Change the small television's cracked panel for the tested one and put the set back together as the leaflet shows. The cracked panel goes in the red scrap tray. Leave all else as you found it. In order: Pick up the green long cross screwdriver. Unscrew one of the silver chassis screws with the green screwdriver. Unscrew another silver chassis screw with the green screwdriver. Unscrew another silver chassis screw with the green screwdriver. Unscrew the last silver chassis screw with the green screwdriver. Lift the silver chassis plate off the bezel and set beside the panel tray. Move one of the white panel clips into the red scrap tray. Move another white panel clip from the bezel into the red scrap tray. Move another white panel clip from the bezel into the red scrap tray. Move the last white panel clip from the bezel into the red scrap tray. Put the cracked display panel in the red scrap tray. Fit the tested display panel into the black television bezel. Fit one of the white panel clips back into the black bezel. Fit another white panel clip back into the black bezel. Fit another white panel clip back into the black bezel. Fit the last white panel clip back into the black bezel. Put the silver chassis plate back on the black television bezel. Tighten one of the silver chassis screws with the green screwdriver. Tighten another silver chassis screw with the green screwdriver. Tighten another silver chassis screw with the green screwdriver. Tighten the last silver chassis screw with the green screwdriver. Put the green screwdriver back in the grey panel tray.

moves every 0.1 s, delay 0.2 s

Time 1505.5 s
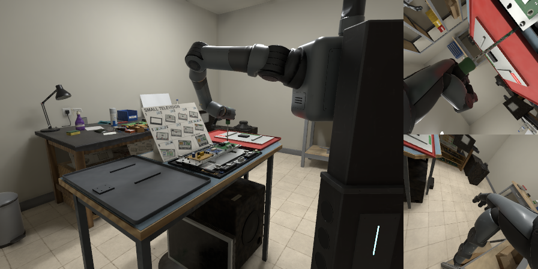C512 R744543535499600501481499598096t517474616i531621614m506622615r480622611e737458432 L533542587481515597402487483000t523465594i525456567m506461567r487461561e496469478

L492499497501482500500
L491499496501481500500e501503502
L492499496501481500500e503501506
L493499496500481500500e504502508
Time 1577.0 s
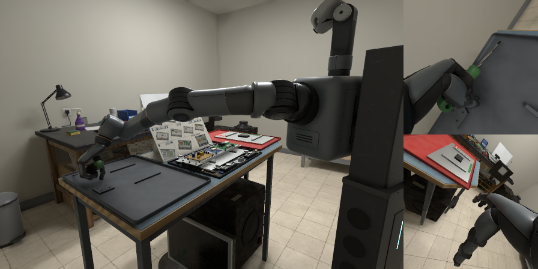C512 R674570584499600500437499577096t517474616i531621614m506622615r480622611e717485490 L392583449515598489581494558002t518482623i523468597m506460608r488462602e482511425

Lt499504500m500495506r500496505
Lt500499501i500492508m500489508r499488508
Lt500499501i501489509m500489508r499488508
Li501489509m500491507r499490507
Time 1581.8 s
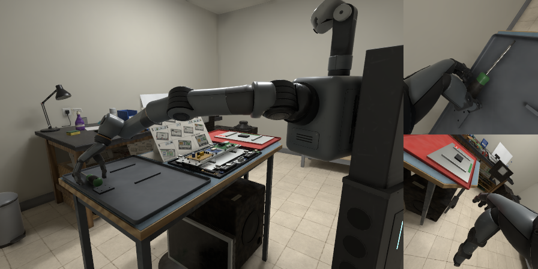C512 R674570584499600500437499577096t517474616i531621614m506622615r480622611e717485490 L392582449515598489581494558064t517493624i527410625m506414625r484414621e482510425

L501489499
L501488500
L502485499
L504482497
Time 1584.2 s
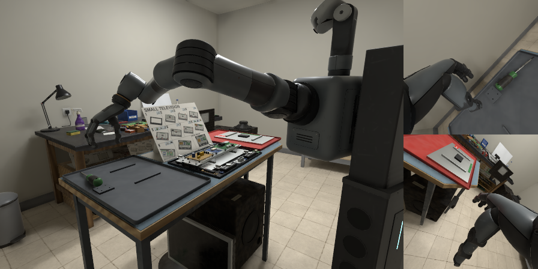C512 R674570584499600500437499577096t517474616i531621614m506622615r480622611e717485490 L414543437499600501579500561062t517493624i527414625m506414625r484414621e494485382

hold
hold
hold
hold
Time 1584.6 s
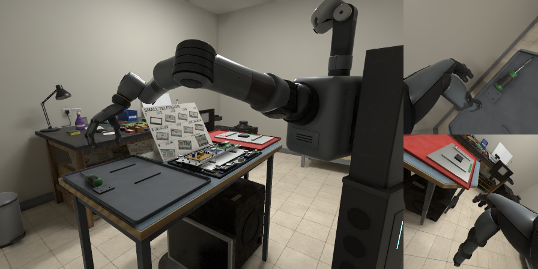C512 R674570584499600500437499577096t517474616i531621614m506622615r480622611e717485490 L414543437499600501579500561062t517493624i527414625m506414625r484414621e494485383

done
